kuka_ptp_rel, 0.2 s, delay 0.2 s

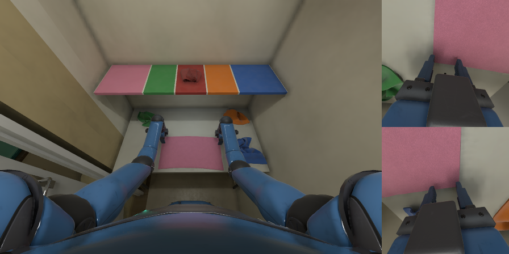R joints 0 25 62 0 -87 -90, 584 -215 857, 0 0 -100, 100 0 0, 51. L joints -1 28 56 0 -85 -89, 599 207 854, 0 0 -100, -100 0 0, 52. Torso joints 781. Base. Head 0 54. Camera 104 0 1697, 58 0 -81, 0 -100 0

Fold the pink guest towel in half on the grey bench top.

R: PTP_REL {A1 0.05, A2 0.46, A3 -2.29, A4 0.00, A5 1.84, A6 -0.07}
R: GRIP(51.9)
L: PTP_REL {A1 -0.01, A2 1.01, A3 -3.33, A4 0.01, A5 2.24, A6 0.00}
